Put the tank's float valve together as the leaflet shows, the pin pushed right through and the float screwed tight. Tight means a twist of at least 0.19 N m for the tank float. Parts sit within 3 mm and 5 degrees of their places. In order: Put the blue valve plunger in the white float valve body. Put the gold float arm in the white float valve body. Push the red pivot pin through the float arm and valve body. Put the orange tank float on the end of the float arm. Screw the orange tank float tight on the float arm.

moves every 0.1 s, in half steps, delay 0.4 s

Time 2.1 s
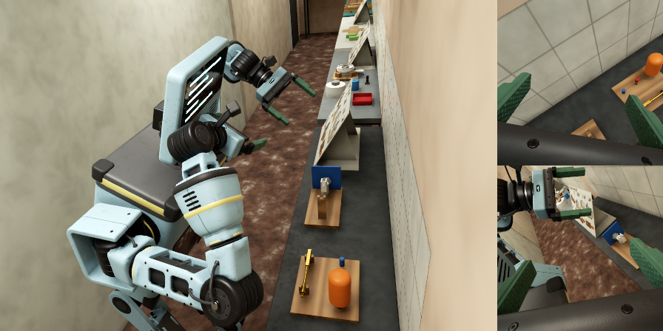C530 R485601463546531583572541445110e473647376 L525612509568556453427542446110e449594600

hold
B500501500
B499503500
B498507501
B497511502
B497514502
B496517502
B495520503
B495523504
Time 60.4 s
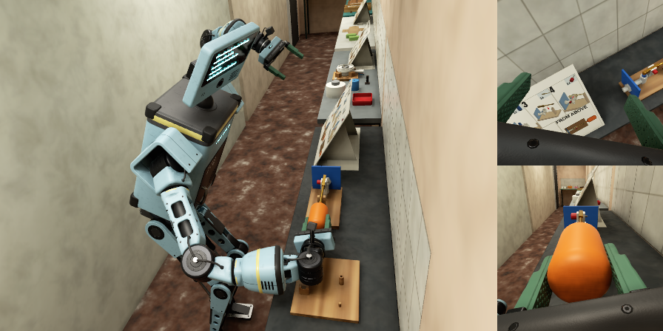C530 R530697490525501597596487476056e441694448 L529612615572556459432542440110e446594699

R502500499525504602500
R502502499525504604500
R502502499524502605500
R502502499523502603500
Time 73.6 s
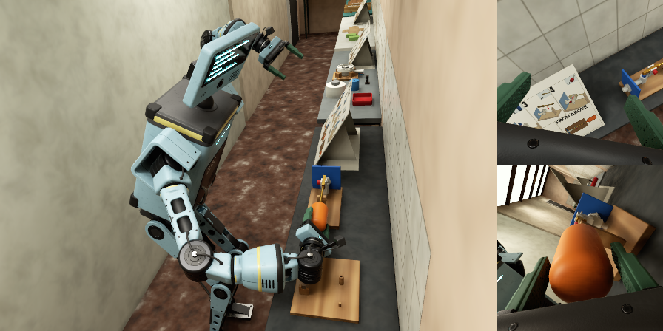C530 R530697490526501597572566480070e440689445 L530612615572556459432542440110e446595699

R500500500473500397500
R500502500473500397500
R500500500473500397500
R500500500473498397500
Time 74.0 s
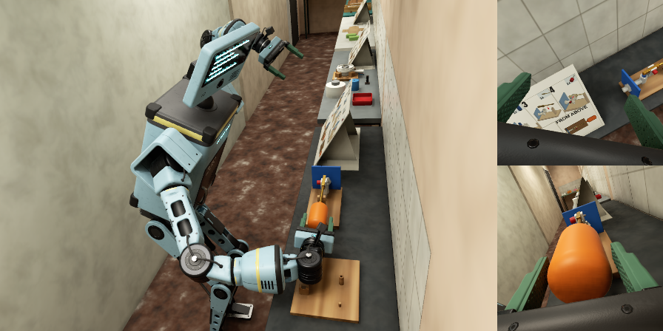C530 R530696490526501597596490474070e440693448 L529612615572556459432542440110e446595699

R501500502473498397500
R501500502475498396500
R500500500480500423500
R500500500490500464500
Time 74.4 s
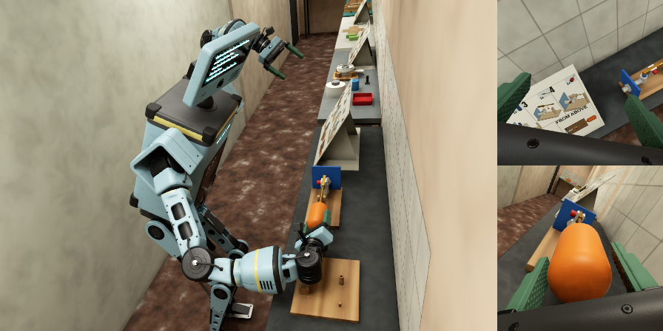C530 R530697490526501596559421485070e440699452 L529612615572556459432542440110e446595699

hold
R500500500500500500500
R500500500500500500476
hold
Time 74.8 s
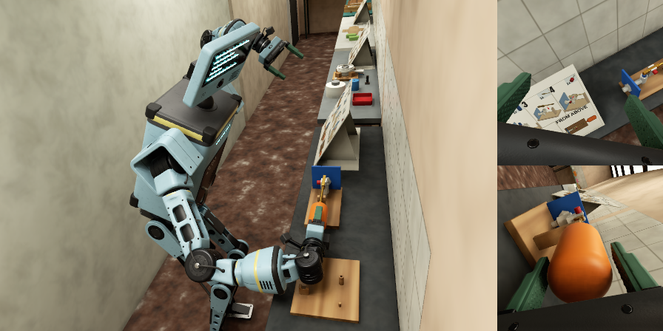C530 R530697490526501596508400499070e441703455 L530612615572556459432542440110e446595699

hold
hold
R500500500506500524500e497488490
R500500500517500566500
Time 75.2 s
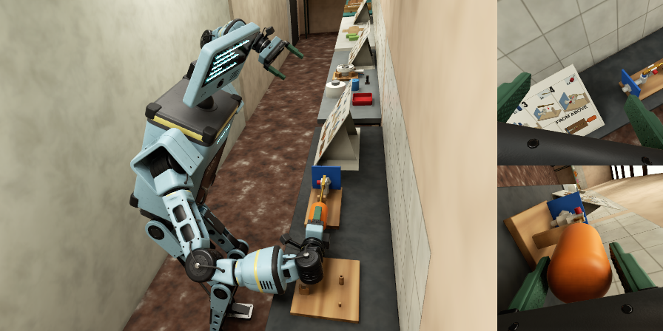C530 R530697490526501597508400499057e441703455 L530612615572556459432542440110e446595699

R500500500524500593500
R500500500526502601500
R500498500527502603500
R500498500527502603500
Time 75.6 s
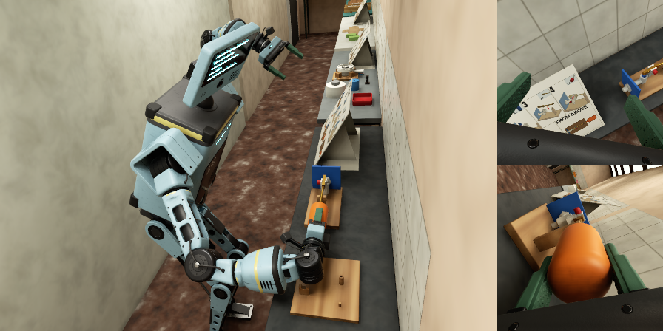C530 R530697490526501597531405493056e441700453 L529611615572556459432542440110e446594699

R500500500527502603500
R502500499528502605500
R502500499527502603500e499472480
R502500499527502603500
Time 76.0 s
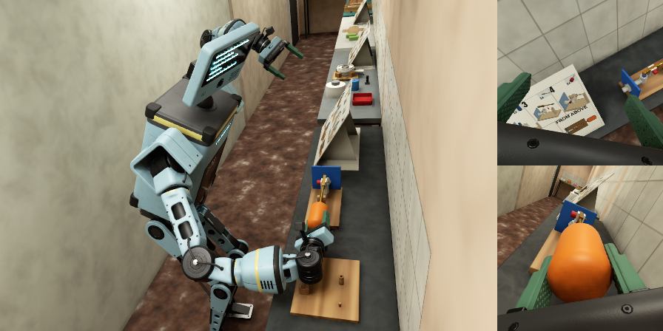C530 R530697490526501597587457477056e440696450 L529612615572556459432542440110e446594699

R500500500525502604500
R499500498525502604500
R499500498525502604500
R502500499525502604500
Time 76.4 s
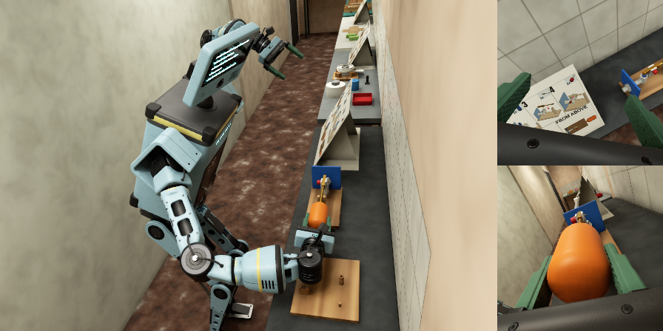C530 R530697490525501597590536476056e441691446 L529612615572556459432542440110e446594699

R502500499525502604500
R501500497525502604500
R501500497525502602500e501472488
R499500498525502604500
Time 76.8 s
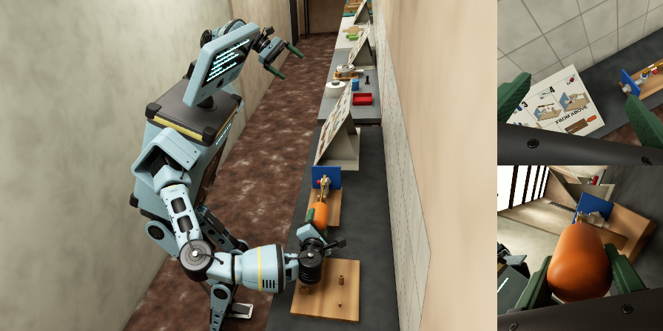C530 R530696490525500597536593490056e441686444 L529612615572556459432542440110e446594699

R499502498518502581500
R501502497507502539500
hold
R502502499498500501500
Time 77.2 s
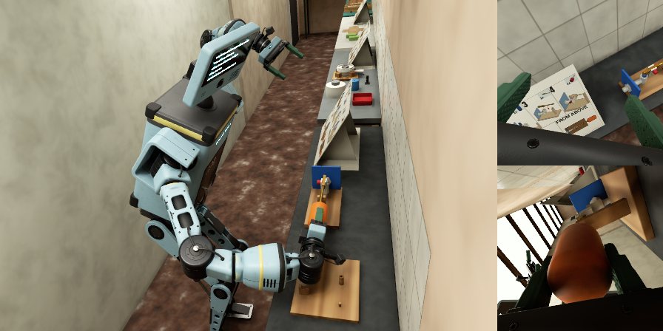C530 R530696490525500597460591511056e441681442 L529612615572556459432542440110e446594699

R500502500
hold
R500500500497500499515
R500500500498500501514
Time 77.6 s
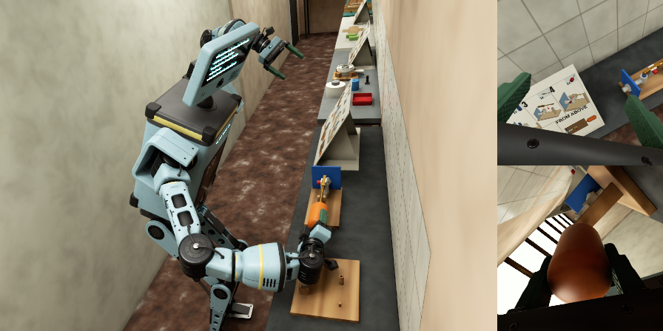C530 R530696490526500597445582515056e442680441 L529612615572556459432542440110e446594699

R500500500498500501500
hold
R500500500492500477500
R500500500483500434500
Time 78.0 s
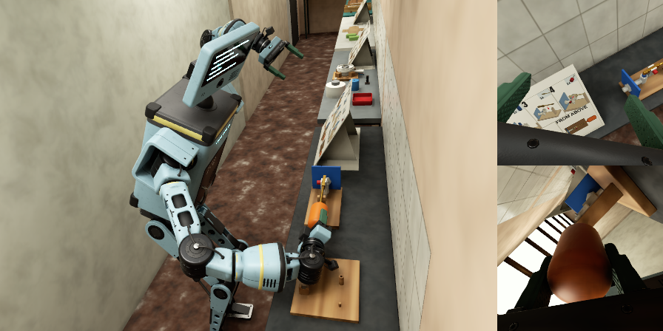C530 R530696490526500597445582515070e441680441 L530612615572556459432542440110e446594699

R501500502476500407500
R500502500474500399500
R500500500473498397500e499516507
R500500500473498397500
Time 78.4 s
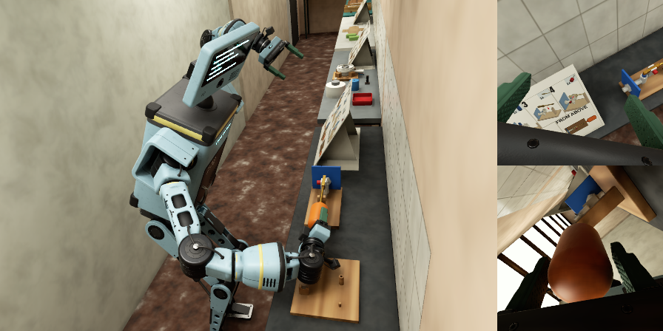C530 R530696490526501597465593509070e441681442 L529612615572556459432542440110e446594699

R500500500475500396500
R500500500475500396500
R500500500473498397500
R500500500473498397500
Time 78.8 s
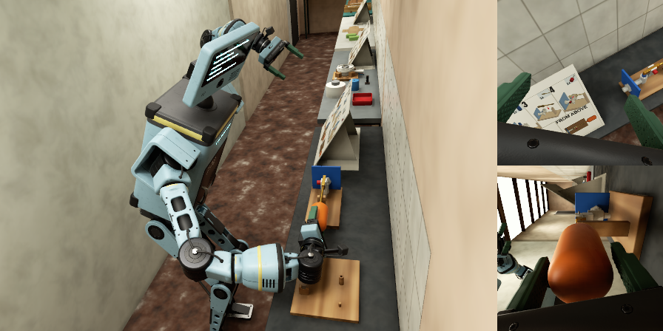C530 R530696490526501597541590488070e440686444 L530612615572556459432542440110e446594699

R503500501474500399500e499520512
R500500500474500399500
R500500500473498397500
R500500500473498397500
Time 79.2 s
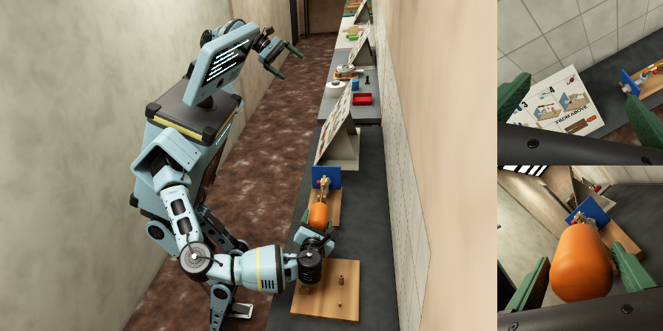C530 R530696490526501597592530475070e440691447 L529612615572556459432542440110e446594699

R501500502475500396500
R501500502475500398500e502520517
R500500500474498399500
R502500499472498395500
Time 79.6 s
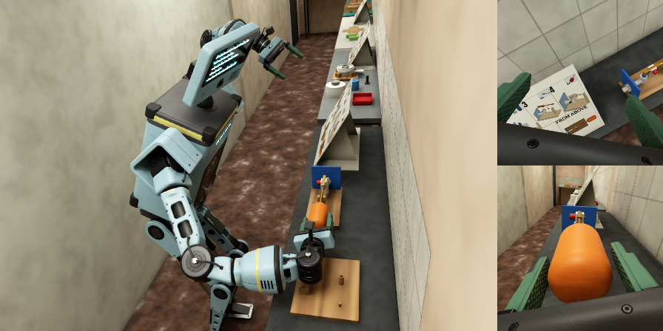C530 R530696490526501597585451478070e440696450 L529612615572556459432542440110e446594699

R500502500478500419500
R500500500489500463500
R500498500498500492500
hold
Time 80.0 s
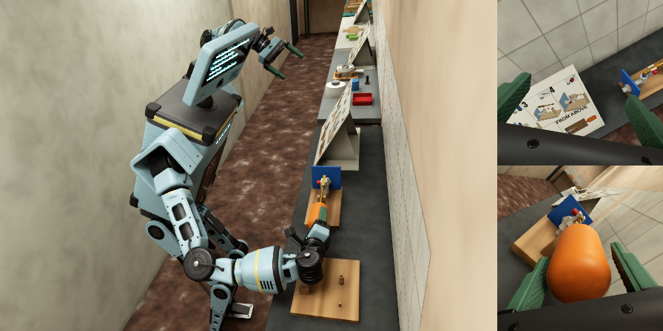C530 R531697490526501597524403494070e442701454 L529612615572556459432542440110e446594699

R500500500500500500476
hold
hold
hold
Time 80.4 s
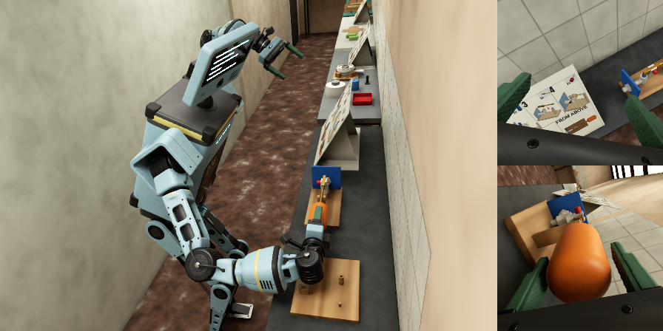C530 R531697490526501596508400499070e442702455 L529612615572556459432542440110e446594699

R500500500506500524500
R500500500518500565500
R500500500525500595500
R500498500527500603500
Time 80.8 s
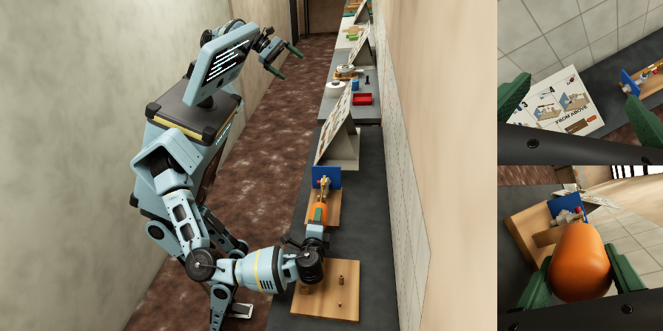C530 R531697490526501596508400499056e442702455 L530612615572556459432542440110e446594699

R500498500527502603500e495474478
R500498500527502603500
R500498500528502600500
R500500500529502602500
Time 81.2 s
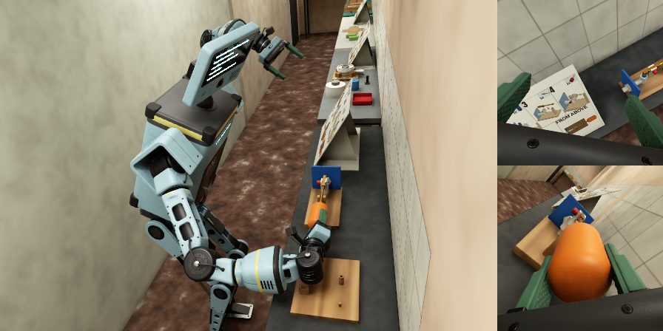C530 R531697490526501597564425484056e441698452 L530612615572556459432542440110e446594699

R502500499527502603500
R502498499527502603500
R502498499527504603500
R502500499527504603500e495474482
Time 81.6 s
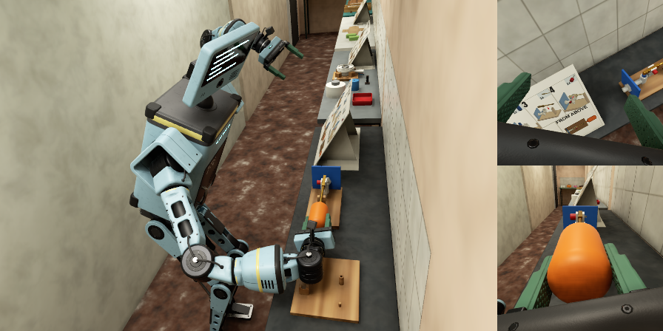C530 R530697490525501597597497475056e441693448 L529612615572556459432542440110e446594699

R502500499527504603500
R502500499525504604500
R502500499525504604500
R502500499525504604500
